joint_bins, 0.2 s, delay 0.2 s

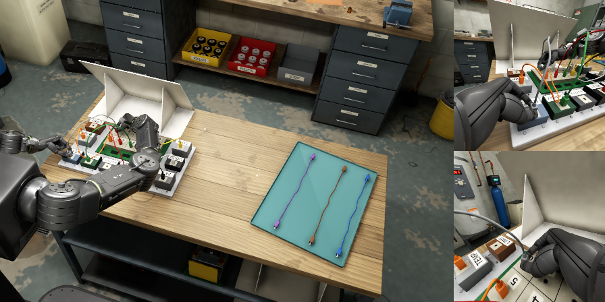R joints 59 18 -71 49 115 -37 -8, 643 -7 58, -22 68 -70, 94 34 3, 1, tips 13 30 104, 13 49 105, 6 38 53, -8 36 47, -19 36 42. L joints 49 60 -87 115 7 -20 115, 462 104 55, 2 -73 -69, -100 0 -3, 0, tips 12 -31 105, 13 -49 105, 6 -38 52, -8 -36 47, -18 -35 43. Torso joints 794. Base. Camera -340 -719 1214, 65 17 -74, 30 -95 5

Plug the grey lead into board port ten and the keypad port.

127 128 128 128 128 128 127 1 128 131 126 129 124 126 128 128 128 128 128 128 128 128 128 128 128 128 128 128 128 128 0 128 128 128 128 128 128 128 128 128 128 128 128 128 128 128 128 128 128 128
